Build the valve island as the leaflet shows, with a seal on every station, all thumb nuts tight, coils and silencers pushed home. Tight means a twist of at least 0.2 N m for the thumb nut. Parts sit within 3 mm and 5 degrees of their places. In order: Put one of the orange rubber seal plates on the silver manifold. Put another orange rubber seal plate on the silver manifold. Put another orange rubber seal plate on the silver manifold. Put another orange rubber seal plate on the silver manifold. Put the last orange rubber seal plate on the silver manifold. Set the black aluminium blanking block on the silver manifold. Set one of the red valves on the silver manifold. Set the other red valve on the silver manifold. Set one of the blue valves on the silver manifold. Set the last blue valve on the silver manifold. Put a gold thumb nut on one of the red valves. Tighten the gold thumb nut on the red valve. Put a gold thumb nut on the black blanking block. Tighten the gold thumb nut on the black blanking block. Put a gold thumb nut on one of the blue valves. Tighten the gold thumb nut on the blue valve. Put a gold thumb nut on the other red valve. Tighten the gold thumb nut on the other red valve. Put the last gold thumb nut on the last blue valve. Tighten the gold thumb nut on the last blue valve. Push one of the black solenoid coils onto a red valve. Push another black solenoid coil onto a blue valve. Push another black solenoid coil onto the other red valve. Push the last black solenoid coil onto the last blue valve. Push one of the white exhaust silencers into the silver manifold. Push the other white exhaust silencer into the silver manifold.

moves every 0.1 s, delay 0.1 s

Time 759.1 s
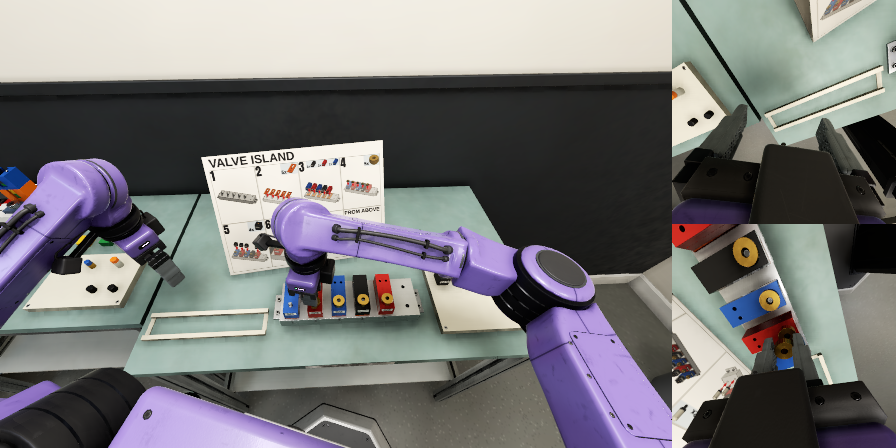C549 R481624310501600499490499400024e560580293 L406614322500600501583501444091e367591255 E514549

R478506497500476500500
R486509498500482500500
R492510499500488501500
R496508500500493501500
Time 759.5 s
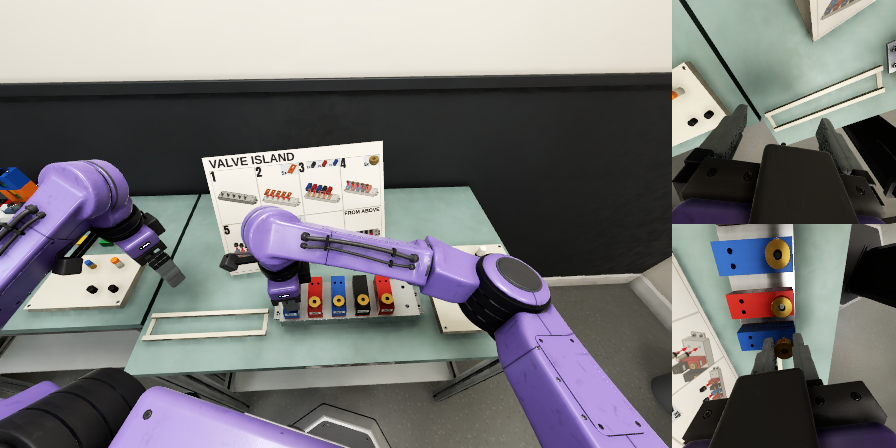C549 R474627309501600499518499402024e553584292 L406614322500600501583501444091e367591255 E514549

R498506500500496500500
hold
R500501500
hold
